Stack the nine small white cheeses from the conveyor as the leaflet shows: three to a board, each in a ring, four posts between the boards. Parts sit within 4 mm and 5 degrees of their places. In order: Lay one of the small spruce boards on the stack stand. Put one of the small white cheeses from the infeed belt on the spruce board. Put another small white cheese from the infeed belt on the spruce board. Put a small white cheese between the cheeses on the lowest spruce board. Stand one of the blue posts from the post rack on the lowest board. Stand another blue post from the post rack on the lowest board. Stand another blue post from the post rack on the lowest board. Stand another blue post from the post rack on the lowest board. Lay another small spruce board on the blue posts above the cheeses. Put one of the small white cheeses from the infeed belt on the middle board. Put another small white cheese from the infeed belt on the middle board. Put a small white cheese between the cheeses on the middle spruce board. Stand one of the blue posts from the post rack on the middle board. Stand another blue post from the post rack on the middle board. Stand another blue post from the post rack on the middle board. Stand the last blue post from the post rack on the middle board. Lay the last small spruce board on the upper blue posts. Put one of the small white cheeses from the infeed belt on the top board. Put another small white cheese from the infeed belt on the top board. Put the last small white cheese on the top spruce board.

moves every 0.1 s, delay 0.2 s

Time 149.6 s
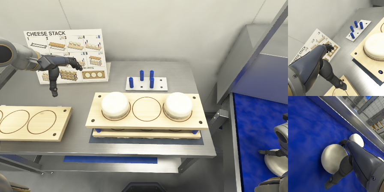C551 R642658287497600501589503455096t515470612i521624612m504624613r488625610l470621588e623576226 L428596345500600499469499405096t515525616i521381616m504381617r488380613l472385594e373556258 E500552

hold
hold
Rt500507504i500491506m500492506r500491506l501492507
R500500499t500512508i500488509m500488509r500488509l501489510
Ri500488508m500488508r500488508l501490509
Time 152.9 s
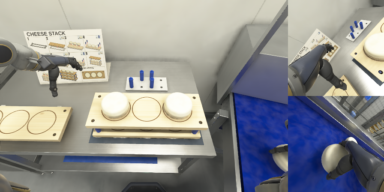C551 R642645287497600501590503456096t515488623i521612620m504610623r488606622l472606601e623570224 L428596345500600499469499405096t515525616i521381616m504381617r488380613l472385594e373556258 E500552

R497461500e501482497
R496451501e502471499
R494448502e502459503 Le501502501
R490448504e499451507
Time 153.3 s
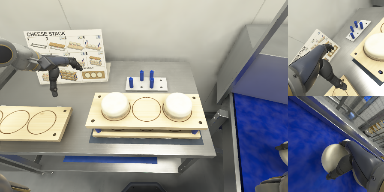C551 R642636287497600501590503456096t515488623i521612620m504610623r488606622l472606601e623566222 L428596345500600499469499405096t515525616i521381616m504381617r488380613l472385594e373556258 E500552

R486448507e497450509
R483452509500498500500
R481459510500492500500e498486504
R479467511500486501500e500499501
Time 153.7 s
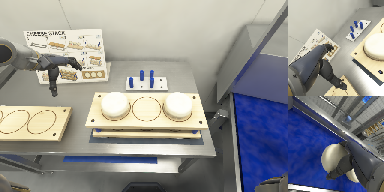C551 R637610290497600501590503456096t515488623i521612620m504610623r488606622l472606601e623546224 L428596345500600499469499405096t515525616i521381616m504381617r488380613l472385594e373557258 E500552

R477474512500483501500t499531504i499482505e502504502
R475479514500482500500e502501508
R471485516500483500500e502497514
R468489518500483500500e504502519
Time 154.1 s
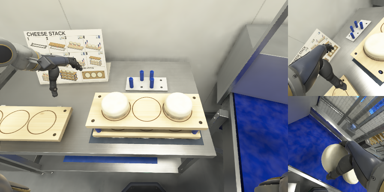C551 R627597296497600500597503477096t515488623i521612620m504610623r488606622l472606601e623543226 L428596345500600499469499405096t515525616i521381616m504381617r488380613l472385594e373556258 E500552

R467493519501483500500
R466497520501483500500
R464498520500482500500
R464498519500482501500
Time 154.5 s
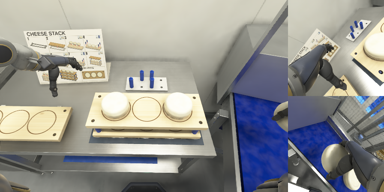C551 R615594303497600500600503500096t515488623i521611620m504610623r488606622l472606601e625543233 L428596345500600499469499405096t515525616i521381616m504381617r488380613l472385594e373556258 E500552

R464498518500483501500e500497528
R463498517500483500500e499495529
R463498515500483500500e498502531
R463498514500483500500t499530504e498507532
